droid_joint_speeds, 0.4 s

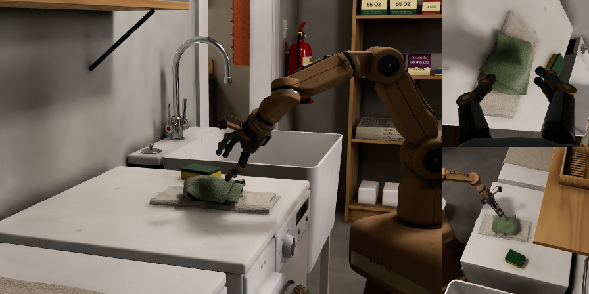R joints 16 22 91 -57 51 92, 436 -222 102, 31 -59 -75, -20 -81 55, 60, tips 0 -38 122, 10 37 123, -10 37 124. Torso joints 335. Camera 1028 967 415, -43 -88 -20, -90 44 -1

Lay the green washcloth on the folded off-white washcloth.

[0.30, -0.35, 0.28, 0.99, -0.07, -2.30, 0.43, 0.000, 0.000, 0.000, 0.000, 0.000, 0.000, 0.000, 0.000, 0.000, 0.000]
